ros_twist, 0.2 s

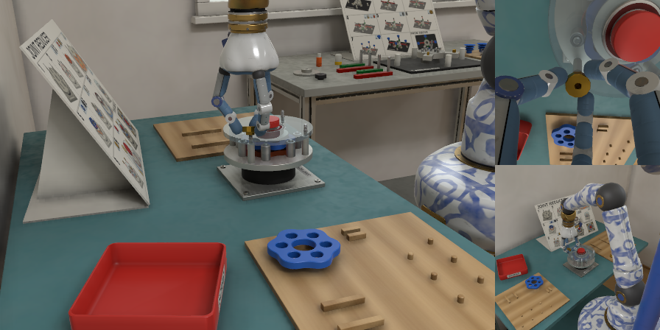R 490 -100 118, 1 0 -100, -88 47 0, 25, tips 0 -20 146, 22 3 147, -10 16 145. Base. Camera 758 666 361, -30 -88 -36, -94 33 -3

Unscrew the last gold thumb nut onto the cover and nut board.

twist: {linear: {x: -0.001, y: -0.001, z: -0.008}, angular: {x: 0.00, y: -0.01, z: -1.85}}
gripper: {position: 0.032}
thumb: {thumb_x: 0.000, thumb_y: -0.021, thumb_z: 0.001}
index: {index_x: 0.016, index_y: 0.017, index_z: 0.000}
middle: {middle_x: -0.031, middle_y: 0.014, middle_z: 0.004}
cmd_vel: {linear: {x: 0.000, y: 0.000}, angular: {z: 0.00}}
